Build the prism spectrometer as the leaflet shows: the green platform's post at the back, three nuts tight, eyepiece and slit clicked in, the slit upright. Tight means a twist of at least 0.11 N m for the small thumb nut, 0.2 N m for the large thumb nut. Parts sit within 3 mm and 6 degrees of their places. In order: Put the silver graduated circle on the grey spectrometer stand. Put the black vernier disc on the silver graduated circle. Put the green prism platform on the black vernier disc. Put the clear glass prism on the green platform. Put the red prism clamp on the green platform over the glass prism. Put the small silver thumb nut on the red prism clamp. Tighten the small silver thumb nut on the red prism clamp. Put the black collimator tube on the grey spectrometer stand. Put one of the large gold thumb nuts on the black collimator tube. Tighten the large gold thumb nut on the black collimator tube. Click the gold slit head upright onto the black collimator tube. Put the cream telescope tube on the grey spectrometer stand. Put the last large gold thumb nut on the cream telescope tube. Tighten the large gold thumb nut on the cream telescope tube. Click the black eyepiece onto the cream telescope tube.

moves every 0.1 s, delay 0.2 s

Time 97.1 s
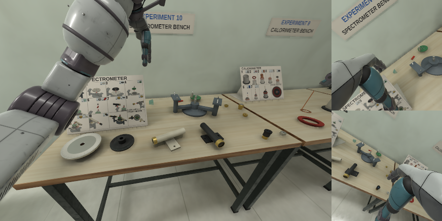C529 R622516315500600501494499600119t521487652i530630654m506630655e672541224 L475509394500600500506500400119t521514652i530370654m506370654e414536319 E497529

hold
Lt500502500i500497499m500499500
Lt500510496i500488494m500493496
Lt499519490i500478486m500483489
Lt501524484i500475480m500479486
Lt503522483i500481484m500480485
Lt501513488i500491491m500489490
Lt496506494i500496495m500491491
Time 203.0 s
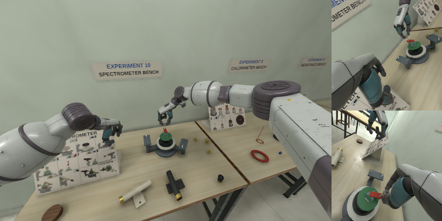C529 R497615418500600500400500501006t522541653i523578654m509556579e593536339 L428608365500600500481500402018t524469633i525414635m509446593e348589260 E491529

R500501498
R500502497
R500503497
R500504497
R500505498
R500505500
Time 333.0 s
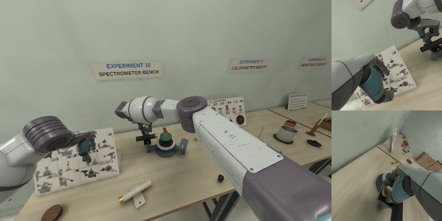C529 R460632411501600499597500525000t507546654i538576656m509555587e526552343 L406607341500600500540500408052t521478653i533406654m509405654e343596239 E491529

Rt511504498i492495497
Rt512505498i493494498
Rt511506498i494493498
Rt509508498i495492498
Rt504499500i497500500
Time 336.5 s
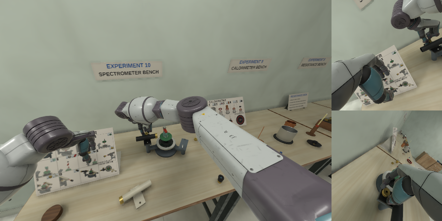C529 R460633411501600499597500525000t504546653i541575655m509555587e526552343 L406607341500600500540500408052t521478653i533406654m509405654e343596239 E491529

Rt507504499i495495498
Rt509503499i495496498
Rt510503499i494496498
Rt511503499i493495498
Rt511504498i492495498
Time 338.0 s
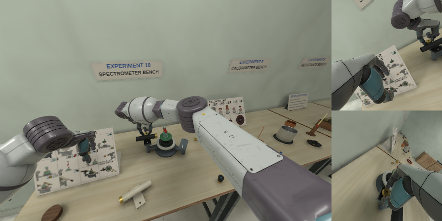C529 R460633411501600499597500525014t519536653i526586655m509555587e526552343 L406607341500600500540500408052t521478653i533406654m509405654e343596239 E491529

Rt495509500i506492500
Rt503509499i498491499
Rt507510499i494490498
Rt508505500i495493499
Ri496495498
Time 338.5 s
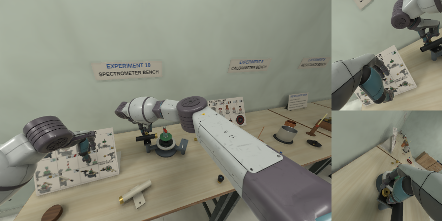C529 R460633411501600499597500525000t506547653i540575655m509555587e526552343 L406607341500600500540500408052t521478653i533406654m509405654e343596239 E491529

Rt508503499i495495498
Rt509503499i494496498
Rt510503499i493495498
Rt511504498i493495497
Rt512505498i493494498
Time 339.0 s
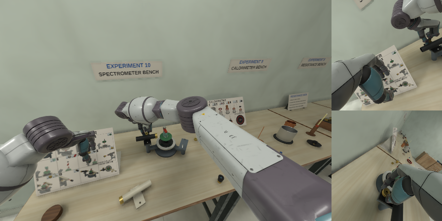C529 R460633411501600499597500525002t510544653i535578656m509555587e526552343 L406607341500600500540500408052t521478653i533406654m509405654e343596239 E491529

Rt511506498i493493498
Rt510507498i495492498
Rt505499500i496499500
Rt503497499i499502499
Rt501496499i500503499
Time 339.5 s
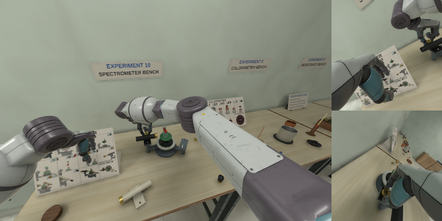C529 R461633411501600499597500525009t521539654i524583656m509555587e526552343 L406607341500600500540500408052t521478653i533406654m509405654e343596239 E491529

Rt497497499i503502499
Rt490500500i510499500
Rt484505500i515495500
Rt484509500i515492500
Rt491509500i509492500
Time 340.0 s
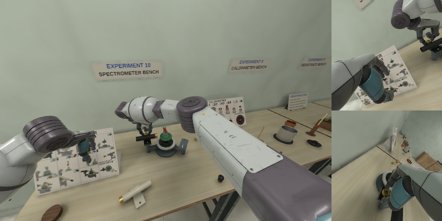C529 R460633411501600499597500525014t516536653i530585655m509555587e526552343 L406607341500600500540500408052t521478653i533406654m509405654e343596239 E491529

Rt500509500i501492499
Rt506510500i496491499
Rt507509499i494491498
Rt507504500i495494499
Rt508503499
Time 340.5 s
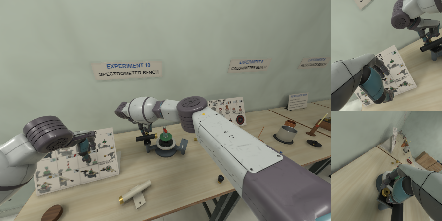C529 R460633411501600499597500525000t506547653i540575655m509555587e526552343 L406607341500600500540500408052t521478653i533406654m509405654e343596239 E491529

Rt509503499i495495498
Rt510503499i494496498
Rt511504499i492496498
Rt512505499i492495498
Rt512506498i493494498
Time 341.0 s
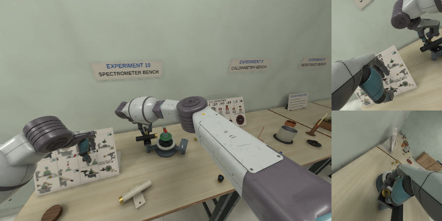C529 R460633411501600499597500525003t510543653i534579656m509555587e526552343 L406607341500600500540500408052t521478653i533406654m509405654e343596239 E491529

Rt511507498i494492498
hold
Rt503498499i498501499
Rt501495499i500504499
Rt498495499i501503499
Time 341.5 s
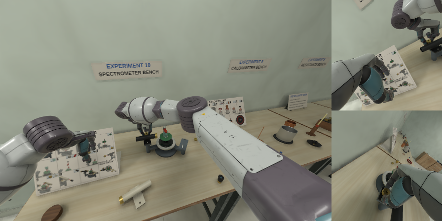C529 R460633411501600499597500525009t522540654i523583656m509555587e526552343 L406607341500600500540500408052t521478653i533406654m509405654e343596239 E491529

Rt493498500i507501500
Rt486503500i513497500
Rt484508500i516493500
Rt487510500i511491500
Rt496509500i504491500
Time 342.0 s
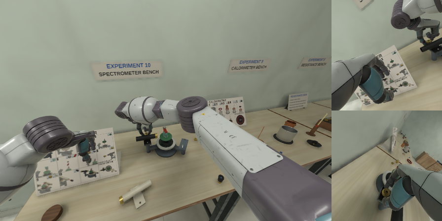C529 R460633411501600499597500525012t512537653i534584655m509555587e526552343 L406607341500600500540500408052t521478653i533406654m509405654e343596239 E491529

Rt503510500i497491499
Rt508509499i495491498
Rt508505500i495494499
hold
Rt508503499i495495498
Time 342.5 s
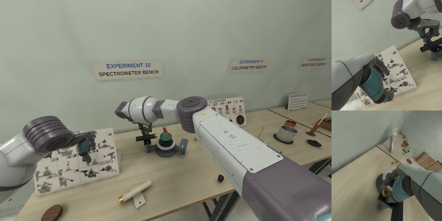C529 R460633411501600499597500525000t506547653i539575655m509555587e526552343 L406607341500600500540500408052t521478653i533406654m509405654e343596239 E491529

Rt510503499i494495498
Rt511503498i493496497
Rt512504498i492495497
Rt512506498i492494498
Rt510507498i493493498
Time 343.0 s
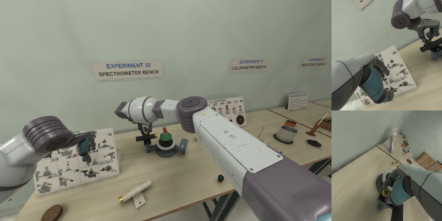C529 R460633411501600499597500525005t512542653i533580656m509555587e526552343 L406607341500600500540500408052t521478653i533406654m509405654e343596239 E491529

Rt508508498i495492498
Rt504507498
Rt502502499i500497499
Rt501496500i500503500
Rt501495500i500504500
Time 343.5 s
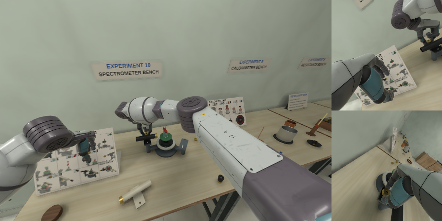C529 R461633411501600499597500525009t521540654i523582655m509555587e526552343 L406607341500600500540500408052t521478653i533406654m509405654e343596239 E491529

hold
hold
hold
hold
Ri500499500m500500501
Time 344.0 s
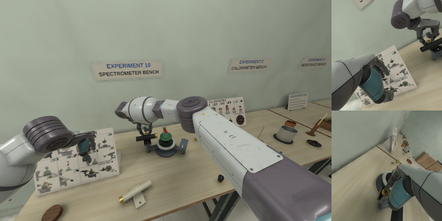C529 R460633411501600499597500525016t522535654i523586655m509555587e526552343 L406607341500600500540500408052t521478653i533406654m509405654e343596239 E491529

Rt499498500i500498500m500500503
hold
Rt499498500m500499504
Rt499494501i500506501m499499507
Rt499481502i502515502m498503526
Rt500469501i504525502m497535554
Rt501465498i509535498m499563555
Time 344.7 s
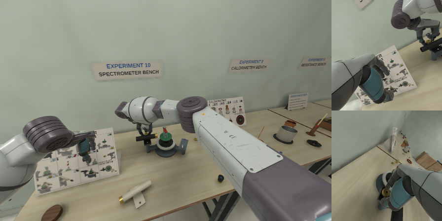C529 R460633411501600499597500525026t521527655i523592657m508553600e526552343 L406607341500600500540500408052t521478653i533406654m509405654e343596239 E491529

Rt501474498i508527497m501563535
Ri507518496m502540510
Rt500491498i503507498m502520500
Rm501511499
hold
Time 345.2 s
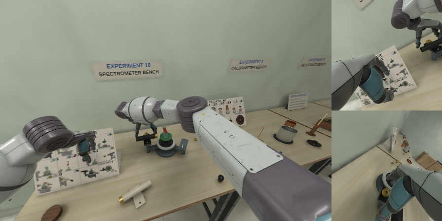C529 R460633411501600499597500525115t522489653i533627655m508623655e526552343 L406607341500600500540500408052t521478653i533406654m509405654e343596239 E491529

Rt500501500i500499500m500499500
Rt500504501i500496500m500494500
Rt500508501i500493500m500490500
Rt500509501i500494499m500489500
Rt500510500i500495498m500489500
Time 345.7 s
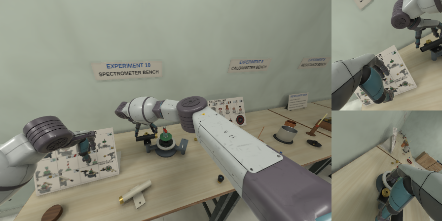C529 R460633411501600499597500525111t522491653i533621656m509623654e526552343 L406607341500600500540500408052t521478653i533406654m509405654e343596239 E491529

Rt500510500i500494499m500489500
Rt500511500i501492500m500489500
Rt500511500i501490500m501489500
Rt500512500i500489500m501489500
Rt500511500i500489500m500489500
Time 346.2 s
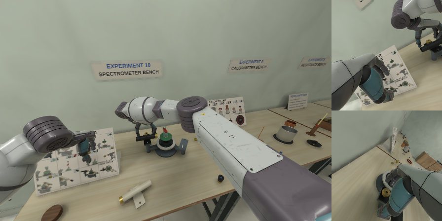C529 R460633411501600499597500525080t522507653i534609655m509606654e526552343 L406607341500600500540500408052t521478653i533406654m509405654e343596239 E491529

Rt500510500i500489500m500489500
Rt500509500i500489500m500489500
Rt500509500i500489500m500489500
Rt500509500i500489500m500495500
Rt500509500i500495500m500496500
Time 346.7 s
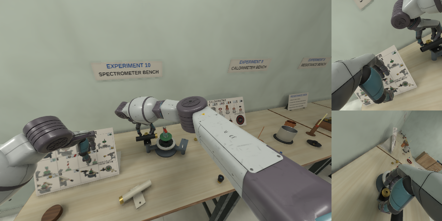C529 R460633411501600499597500525047t522523653i534592655m509588654e526552343 L406607341500600500540500408052t521478653i533406654m509405654e343596239 E491529

Rt500503500i500496500
Rt500503500
Rt500503499i500496499m500498499
Rt499500500i500499500m499500500
R500501500500497500500t500501500i500501500m500501500
R500501500500492500500i500501500
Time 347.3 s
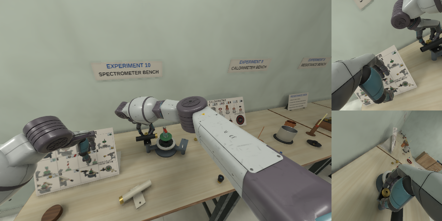C529 R460633411501600499597500525032t522531653i534583654m509584654e526552343 L406607341500600500540500408052t521478653i533406654m509405654e343596239 E491529

R501501500500488500500t500501500
R502501500500485500500
R502502500500484501500m500499500
R501501500501484501500
R501501500501485501500e517491503
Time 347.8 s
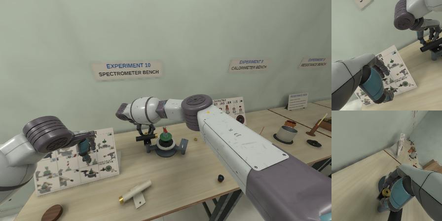C529 R461634411501600499588500547033t521531653i534584654m509585654e533550345 L406607341501600500540500408052t521478653i533406654m509405654e343596239 E491529

R500501500500485501500
R501501500500486501500
R501502500500487501500
R501501501500492500500
R500501500500497500500
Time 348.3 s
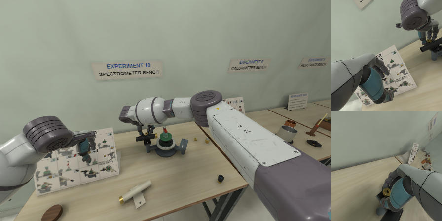C529 R461634412500600500573500569032t522531653i534584654m509584654e541547346 L406607341501600500540500408052t521478653i533406654m509405654e343596239 E491529

hold
R500501500
Rt500504500i500497500m500496500
Ri500496500
Rt500504500m500496500
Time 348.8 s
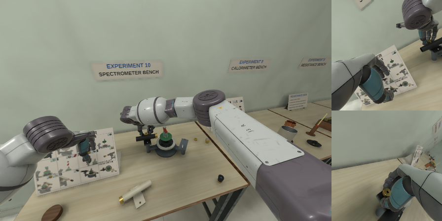C529 R461634412500600500571500571031t522532653i534584654m509583654e542547346 L406607341500600500540500408052t521478653i533406654m509405654e343596239 E491529

Rt500505500i500496500m500496500
Ri500496500m500496500
Rt500506500i500501500m500500501
Rt500506500m500501500
Rt500507500
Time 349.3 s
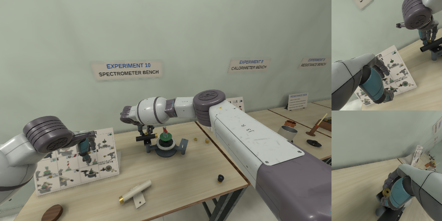C529 R461634412500600500571500571023t522536654i534580655m509579655e542547346 L406607341500600500540500408052t521478653i533406654m509405654e343596239 E491529

Rt500507499
Rt500505499m500498500
Rt501517495i499493499m499491497
Rt503530489i498486496m499485494
Rt504537484i498483494m499482491
Rm499483492
Rt504536485i497484495
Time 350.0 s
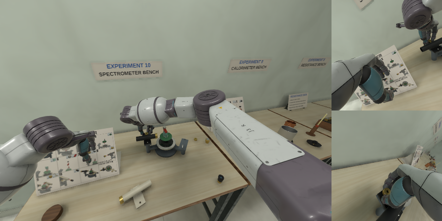C528 R461634411500600500570500571017t522541653i534579654m509578654e542547346 L406607341500600500540500408052t521478653i533406654m509405654e343596239 E491529

R501502502500504500500
R501502502500510499500
R502502502500514499500
R501502501501515499500e485504498
R502502501501514499500
R502502501500513499500
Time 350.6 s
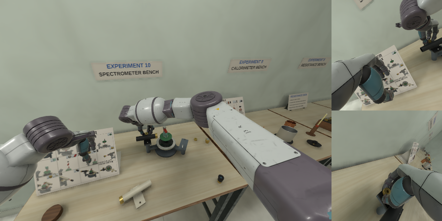C528 R461634411499600500580501560016t520542653i534579654m508577654e538549346 L406607341500600500540500408052t521478653i533406654m509405654e344596239 E491529

R502501501500513499500
R502501501500513499500
R502501501500512500500
R502501501500510500500
R503501501500510499500
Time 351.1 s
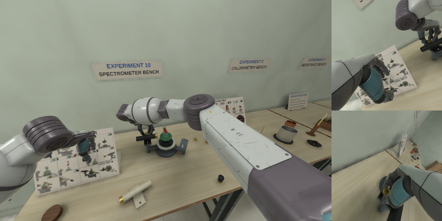C529 R461634411500600500591500540016t520542653i534579654m508576654e531552345 L406607341500600500540500408052t521478653i533406654m509405654e344596239 E491529

R503501501500510499500
R502501501500509499500e490502498
R502501501500509500500
R503501501500508500500
R503501500500508500500
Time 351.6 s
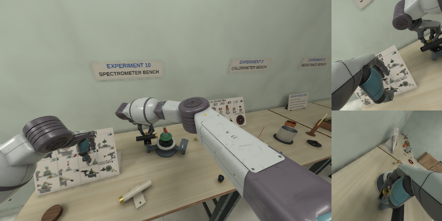C529 R461634411500600500597500525016t521542653i534579654m508576653e526553344 L406607341500600500540500408052t521478653i533406654m509405654e344596239 E491529

R503501500500508499500t506536485i497483494m500486494
R503501500499507499500
R503501500499505500500
R503501500500503500500
hold
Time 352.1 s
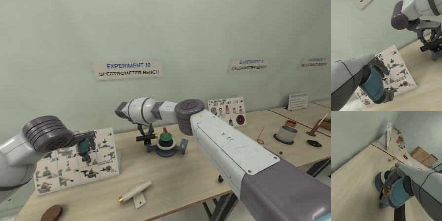C529 R461634411500600500599500512016t521541653i534579654m508576653e523555342 L406607341500600500540500408052t521478653i533406654m509405654e344596239 E491529

hold
R501500500500500500500
hold
R501500500
hold
hold
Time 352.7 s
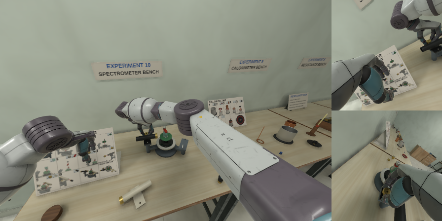C529 R460634411499600501599500512016t521541653i534579654m508576654e523555342 L406607341500600500540500408052t521478653i533406654m509405654e343596239 E491529

R500500500500500500500
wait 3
Rt503522493i498489497m500492497
Rt500504499i500498499m500498499
Rt500499500i500501500m500501500
hold
Rt500500499i499501500
Rt500500499m500501500
Rt500497500i500504500m500504500
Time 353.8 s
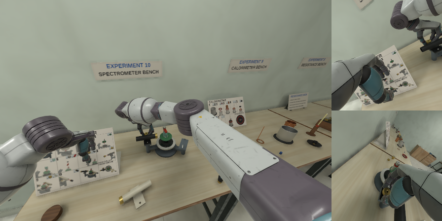C529 R460634411500600501599500511021t521539653i534582655m508578654e523555342 L406607341500600500540500408052t521478653i533406654m509405654e343596239 E491529

Rt500490500i500508500m501509500
Rt500487500i500512500m501514500
Rt500490500i500508500m501510500
Rt500496500i500503500m501503500
Ri500498500
Ri500497500
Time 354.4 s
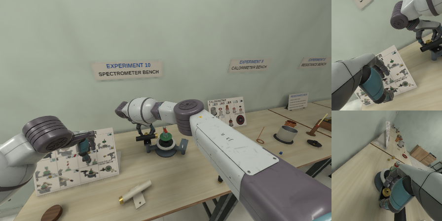C529 R460634411500600501599500512045t521527653i534593655m509591654e523555342 L406607341500600500540500408052t521478653i533406654m509405654e343596239 E491529

Ri500497500
hold
hold
R502501500500496500500
R503501500500490499500
R503501501500487500500
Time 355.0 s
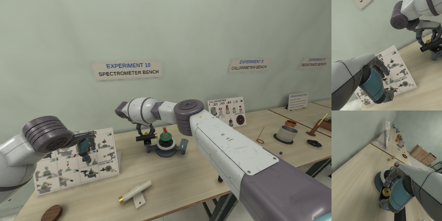C529 R460634411500600500599500512042t521527653i534589655m509589654e524555343 L406607341500600500540500408052t521478653i533406654m509405654e343596239 E491529

R502501501499485500500m500501501
R501501501499484500500
R501500500500484500500
R501500500500484501500e518489504
R501500500500484501500
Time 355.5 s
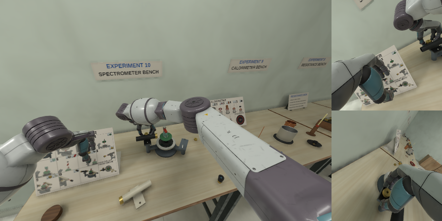C529 R461634411501600500593500538043t521527653i534589655m509590655e532552345 L406607341500600500540500408052t521478653i533406654m509405654e343596239 E491529

R501500500500484500500
R501500500500484500500
R501501500500486501500
R501500500500488501500
R501500500500493500500
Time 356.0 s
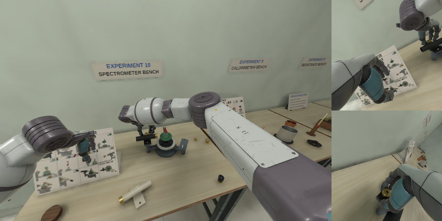C529 R462634411501600500577499564043t521527653i534589655m509590655e541548346 L406607340501600500540500408052t521478653i533406654m509405654e343596239 E491529

hold
hold
Ri500498500m500498500
Ri500495500m500494500
hold
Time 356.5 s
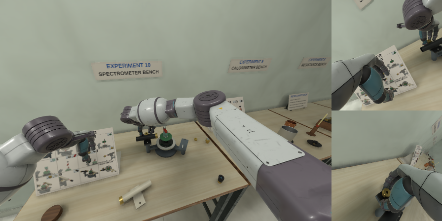C529 R462634411501600500571500570043t522526653i534589655m509590655e543547346 L406607340500600500540500408052t521478653i533406654m509405654e343596239 E491529

Ri500495500m500494500
Ri500495500m500498500
Ri500495500m500499499
Ri500495500
Ri500495500
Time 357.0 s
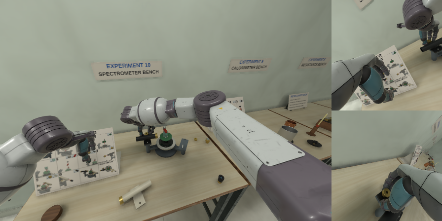C529 R462634411501600500572500570037t522526653i534582655m509584655e543547346 L406607340500600500540500408052t521478653i533406654m509405654e343596239 E491529

Ri500495500
Ri500495500
Rt499508499i499497499m500497499
Rt501522496i498491497m499491497
Rt502535490i497485494m499485494
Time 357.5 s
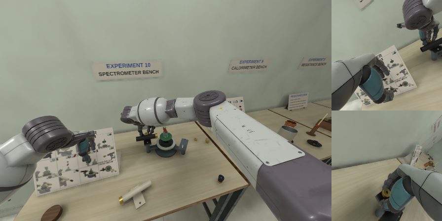C529 R462634411500600500572500570034t522526654i534576655m509585654e543547346 L406607340500600500540500408052t521478653i533406654m509405654e343596239 E491529

Rt503539487i497483493m499483493
hold
Rt501536488
hold
hold
R501500499500505500500
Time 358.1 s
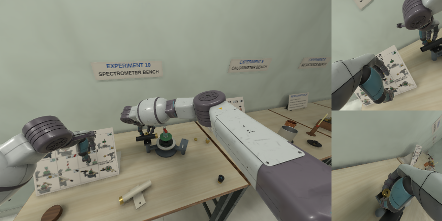C529 R462634411500600500572500569030t526529653i534575654m508585654e542547346 L406607340500600500540500408052t521478653i533406654m509405654e343596239 E491529

R501500499500510500500
R501500499500513499500e486503498
R501500498500513499500
R501500497500513499500
R501500497500512499500
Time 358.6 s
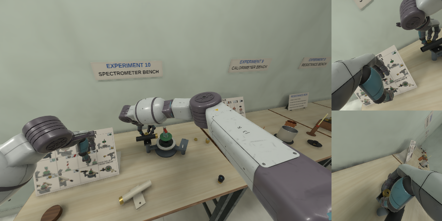C529 R462634412500600500583500556027t524532653i534573654m509585654e538549345 L406607340500600500540500408052t521478653i533406654m509405654e344596239 E491529

R502500497499512500500
R502500496499512500500
R502500495500511499500
R502500495499510499500
R502500494499508499500
